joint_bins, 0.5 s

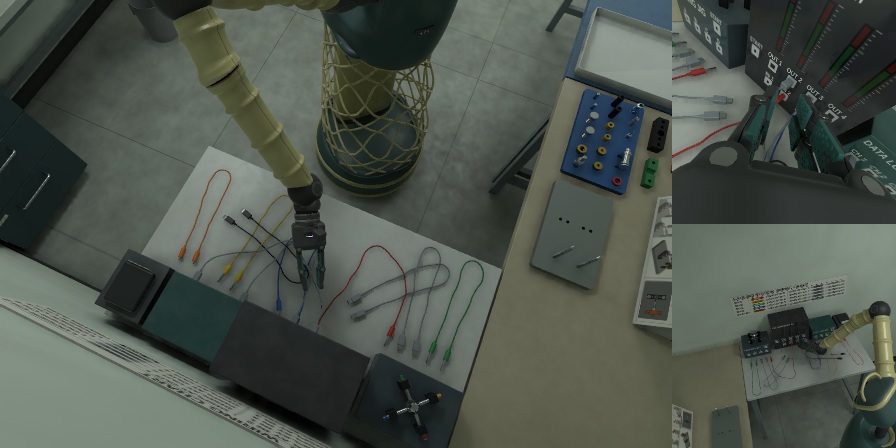R joints 148 49 -4 118 2 41 132, 778 -548 139, 87 -23 -44, -22 -97 9, 26. Torso joints 631. Base. Camera 983 -580 1175, -30 13 -95, 34 94 2

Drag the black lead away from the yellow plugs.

158 159 109 110 75 40 106 59 128 128 128 128
